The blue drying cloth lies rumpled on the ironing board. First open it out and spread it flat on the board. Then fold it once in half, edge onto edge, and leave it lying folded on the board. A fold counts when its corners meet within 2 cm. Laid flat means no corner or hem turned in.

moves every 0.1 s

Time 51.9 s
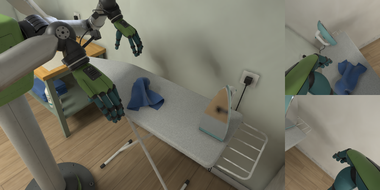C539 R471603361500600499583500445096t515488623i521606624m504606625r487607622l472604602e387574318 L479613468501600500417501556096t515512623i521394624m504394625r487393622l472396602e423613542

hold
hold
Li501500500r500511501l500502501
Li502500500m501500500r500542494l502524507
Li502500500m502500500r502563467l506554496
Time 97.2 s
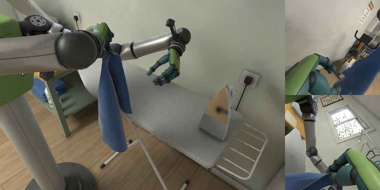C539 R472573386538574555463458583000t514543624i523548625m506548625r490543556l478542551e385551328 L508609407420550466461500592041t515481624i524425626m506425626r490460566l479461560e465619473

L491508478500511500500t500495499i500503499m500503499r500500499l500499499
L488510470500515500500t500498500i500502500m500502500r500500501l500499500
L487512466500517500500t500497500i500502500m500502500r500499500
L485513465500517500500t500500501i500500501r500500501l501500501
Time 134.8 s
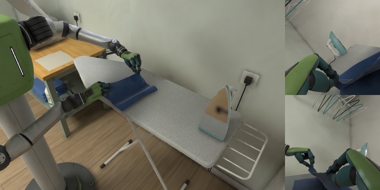C539 R455658458562540568564424487000t513540625i522545624m506552626r490543556l478542551e369659353 L490658492545578457443563553000t513461625i523453625m507450626r490457556l478458551e378619550

hold
hold
hold
R499503502498499499500e497502501 L499503503499500499500
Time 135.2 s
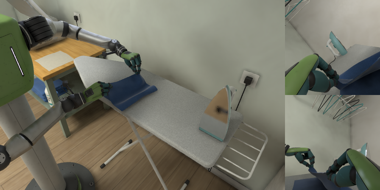C539 R455658458561541568564424488000t513540625i522545624m506552626r490543556l478542551e369659353 L490658492545578457443563553000t513461625i523453625m507450626r490457556l478458551e378619550

R497507504497497497500e493505504 L496506508
R494512508495496496500e490508507 L493511514498500498500
R492516511494495495500 L491515518498500497500
R491517512495495495500 L490518518498500498500
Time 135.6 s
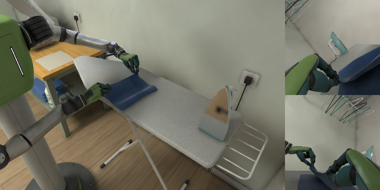C539 R452664462560542568559420497000t513540625i522545624m506552626r490543556l478542551e366662356 L487663499548575455445566552000t513461625i523453625m507450626r490457556l478458551e373626547

R491517511496496496500e494505507 L491518517498500498500
R493516509497497497500e490508510 L493516514
R494515507 L495515512
R495511505 L497512508
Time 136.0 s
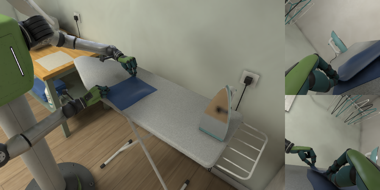C539 R449670466559542569557418502000t513540625i522545624m506552626r490543556l478542551e363665360 L484670504549574453446568550000t513461625i524453625m507450626r490457556l478458551e369632543

R497507503 L498508506
R498503501 L500504503
L501501501
R500500499
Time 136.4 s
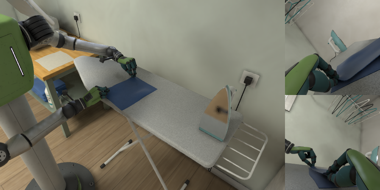C539 R449672467559542569556417502000t513540625i522545624m506552626r490543556l478542551e362665360 L484672505549574453446568550000t513461625i524453625m507450626r490457556l478458551e368634542

hold
hold
R500499501
R500499503i496488494 L500500501i495514493
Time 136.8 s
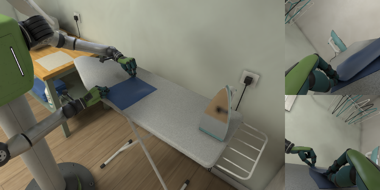C539 R449672467559542569556417502000t513540625i522545624m506552626r490543556l478542551e362665361 L484672505549574453446568550000t513461625i523453625m507450626r490457556l478458551e368634542

R500499503t505524489i498493496m499488493r500499502l500499501 L499499500t505474489i497509496m498511494r500501502l500501501
R500499502t503512496i500501500m500495497r500499504l501498506 Lt503487496i499501499m499504497r500501504l501503503
R500499501t502496499i501511501m500506499r500497507l500499506 L500499500t502502499i500490501m500493499r500502508l501502507
R500498501t501500500i500506501m499501499r500498507l501499506 L500498500t503498500i500494501m501498500
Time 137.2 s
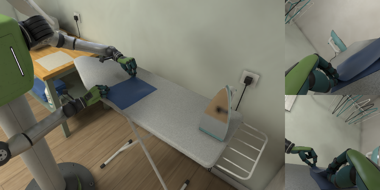C539 R449671468559542569557418502000t514539624i524553625m507555625r490541562l478540556e363665362 L484671505549574454446568550000t514461624i524447625m506446625r490459562l479461556e368633542

R500497500t502495500i499510500m499505499r500499505l501499504 L500498500t502504500i499490500m501493500r500501505l500500504
Rt501497500i499505500m500503500r500500502 L500498500t501503500i499495500m500496500
R501499500t500492500i500508500m500508500r500500502 L500498500t500508500i500492500m500492500r500500502l500500501
R500498500t500497500i500502500m500502500r500500501 L500498500t500502500i500499500m500499500
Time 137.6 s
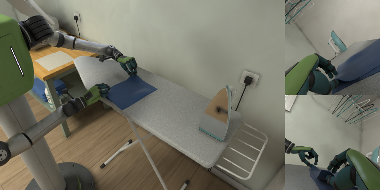C539 R449671468559542569557418502013t515533624i523561625m506561625r490540566l479539559e363665362 L483670505549574454446568551012t515466625i523439626m506439625r490460566l479461559e368633542

R500497500t500493500i500506500m500506500 L500498500t500506500i500495500m500495500
L500498500t500505500i500495500m500495500
R500499500 Lt500505500
Rt500499500
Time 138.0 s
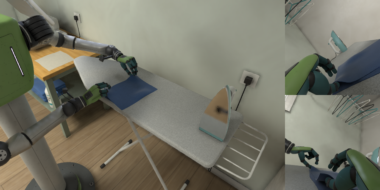C539 R449670468559542569556418502023t515528624i523566625m506566625r490540566l479539559e362665362 L484670505549574454446568551022t515472625i523434626m506435625r490460566l479461559e368633543

hold
hold
R497500497t500499500m500501500 L498500502501500501500t500501500m500499500
R493500495i500501500 L495499505i500499500
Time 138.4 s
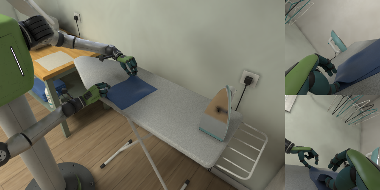C539 R448670467559542569557418502024t515527624i523566625m506566625r490540566l479539559e362665361 L483670506549575454446567551023t515472625i523434626m506434625r490460566l479461559e368632543

R488499492 L492498508501501501500t500501500
R485499491t500498500i500502500m500502500 L490498511502502502500t500502500i500498500m500498500
R484499489 L490498512502501503500
R484498489t500497500i500503500m500503500 L491496511502501503500t500502500i500498500m500498500
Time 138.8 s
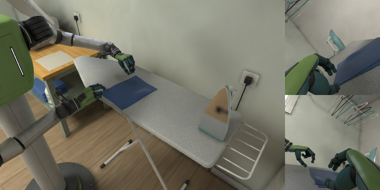C539 R441669463559542569557418502027t515526624i523568625m506568625r490540566l479539559e357667357 L479669511545577455445564554027t515474625i523432626m506432625r490460566l479461559e365629544

R485495488t500497500i500503500m500503500 L494488509504501503500t500504500i500497500m500497500
R486491487 L498480507505501505500t500502500i500498500m500498500e503469514
R486489486t500496500i500504500m500504500 L502474505506501506500t500505500i500496500m500495500e507462517
R487488485t500497500m500502500 L504472505506501506500t500502500i500498500m500498500e509461515
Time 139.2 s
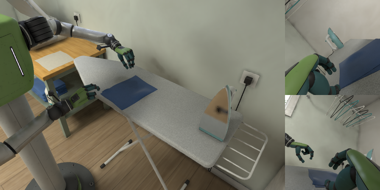C539 R435666457559542569557418502035t515522624i523572625m506572625r490540566l479539559e351668350 L478660514539584461441555560035t515478625i524428626m506428625r490460566l479461559e366616550

R488487485t500494500i500505500m500505500 L504471505506501506500t500506500i500495500m500495500
R488487485t500497500i500502500m500502500 L504471504506501506500t500502500i500498500m500499500
R488487485t500494500i500505500m500506500e495495482 L504471504506501506500t501506500i500494500m500494500
R488487486 L503472503506501506500
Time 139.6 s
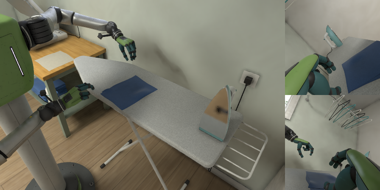C539 R430660451559542569557418502046t515516624i523577625m506578625r490540566l479539559e348666342 L479648516530590469438543565045t515483625i524423626m507423625r490460566l479461559e370600554

R490490489 L503478503505501505500t500504500
R492494492 L502485503504501503500
R496497496 L501492502
L500497500500500501500
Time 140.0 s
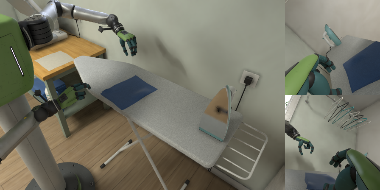C539 R427657448559542569557418502050t514514624i523579625m506580625r490540566l479539559e345665338 L480642517526593473437537568050t515486625i524421626m507421625r490460566l479461559e372592555

hold
hold
R503496502498500502500
R505492504496500504500
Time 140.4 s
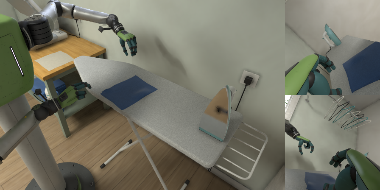C539 R428656448558545568558419504050t514514624i523579625m506580625r490540566l479539559e347664338 L480642517525593473436537568050t515486625i524421626m507421625r490460566l479461559e372591555

R508487507493500508500
R511483510490500511500
R512481513488500513500
R512481513487500514500
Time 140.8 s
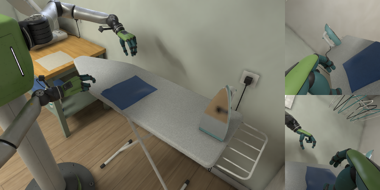C539 R432650452549563560571431515050t515514624i523579625m506580625r490540566l479539559e368653336 L480642517525593473436537568050t515486625i524421626m507421625r490460566l479461559e372591555

R511482512487499513500
R510483512489499512500
R508487509492500510500
R505491506494500506500
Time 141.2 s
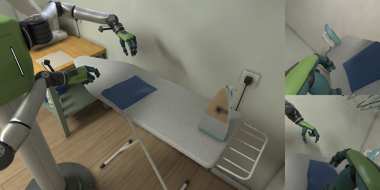C539 R436644456538578549581446524050t515514624i523579625m506580625r490540566l479539559e386637341 L480642517525593473436537568050t515486625i524421626m507421625r490460566l479461559e372591555

R503495502497500503500e507494506
hold
hold
hold
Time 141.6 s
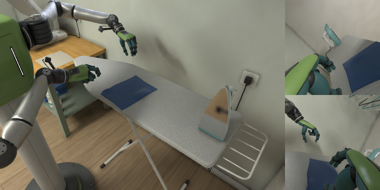C539 R436643456537580548581447525050t515514624i523579625m506580625r490540566l479539559e388635342 L480642517525593473436537568050t515486625i524421626m507421625r490460566l479461559e372592555

hold
hold
hold
hold
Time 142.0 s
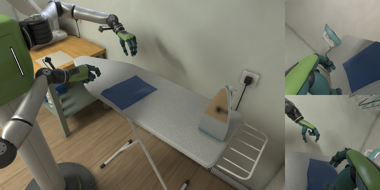C539 R436643456537580548581447525050t515514624i523579625m506580625r490540566l479539559e388635342 L480642517525593473436537568050t515486625i524421626m507421625r490460566l479461559e372592555

hold
hold
hold
hold
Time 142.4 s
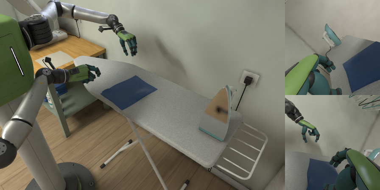C539 R436643456537580548581447525050t515514624i523579625m506580625r490540566l479539559e388636342 L480642517525593473436537568050t515486625i524421626m507421625r490460566l479461559e372592555

hold
hold
hold
hold
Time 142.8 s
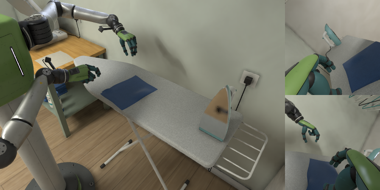C539 R436643456537580548581447525050t515514624i523579625m506580625r490540566l479539559e388636342 L480642517525593473436537568050t515486625i524421626m507421625r490460566l479461559e372592555

done
